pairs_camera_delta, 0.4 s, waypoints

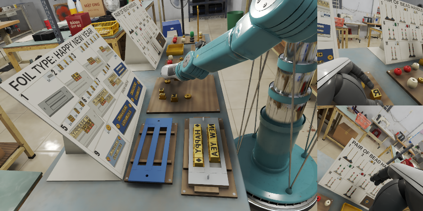R 86 -501 813, 13 82 56, -92 -12 38, 96, tips 15 -12 123, 21 106 124, 4 106 125. L 71 -117 793, 30 11 95, 95 6 -31, 17, tips 15 -25 125, 15 -69 126, 6 -43 72. Base. Camera 379, -13 -82 -56

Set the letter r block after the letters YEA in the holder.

R: position x=+0 y=+0 z=+0 | L: position x=+2 y=-6 z=-2 rotation rx=-24.8 ry=-1.8 rz=+8.5 grip=-1 thumb thumb_x=+0 thumb_y=+0 thumb_z=+0 index index_x=+0 index_y=+0 index_z=+0 middle middle_x=+0 middle_y=+0 middle_z=+1 | base forward=+0 left=+0 turn_left=+0.0
